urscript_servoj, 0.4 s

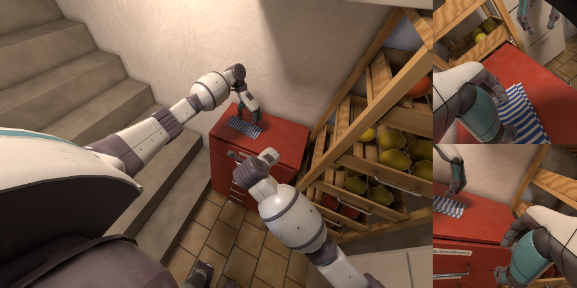R joints 32 20 -64 119 -21 -103 85, 529 30 185, 29 1 -96, 86 -43 26, 40, tips 21 28 153, 30 88 155, 6 88 154. L joints 58 26 -38 59 81 -90 -82, 760 202 185, 0 0 -100, 13 99 0, 51, tips 21 -22 153, 30 -93 155, 6 -93 155. Torso joints 568. Camera 93 35 812, 55 30 -78, 47 -88 0
servoj([0.5640, 0.3463, -1.1104, 2.0813, -0.3638, -1.8062, 1.4794]) # right
rq_move(169) # right
set_thumb([0.021, 0.028, 0.153]) # right
set_index([0.030, 0.088, 0.155]) # right
set_middle([0.006, 0.088, 0.154]) # right
servoj([1.0061, 0.4489, -0.6570, 1.0257, 1.4084, -1.5738, -1.4252]) # left
rq_move(147) # left
set_thumb([0.021, -0.022, 0.153]) # left
set_index([0.030, -0.093, 0.155]) # left
set_middle([0.006, -0.093, 0.155]) # left
set_torso([0.568])

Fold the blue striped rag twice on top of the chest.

servoj([0.5616, 0.3434, -1.1109, 2.0792, -0.3628, -1.8121, 1.4756]) # right
set_thumb([0.021, 0.027, 0.153]) # right
servoj([1.0042, 0.4483, -0.6577, 1.0236, 1.4081, -1.5730, -1.4264]) # left
set_index([0.030, -0.092, 0.155]) # left
